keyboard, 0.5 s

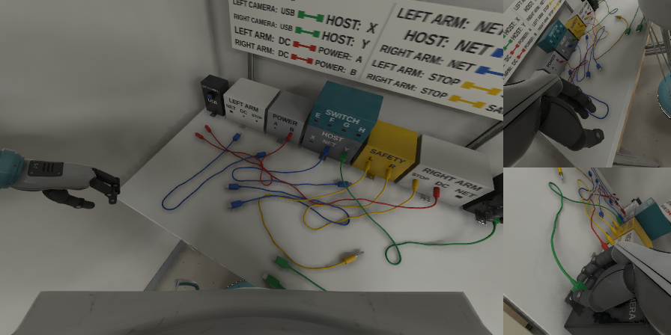R 643 498 187, 4 100 9, -90 0 43, 11, tips 16 35 124, 24 62 125, 6 60 125. L -329 395 187, 0 100 0, -91 0 -42, 28, tips 15 -25 124, 24 -68 126, 6 -68 125. Base. Head 0 55. Camera 547, 0 82 57, 100 0 0

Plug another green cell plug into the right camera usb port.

R> d3 r2 w6 q1 x11 thumb 1 9 -6 index -1 -5 -3 middle 0 -4 -2
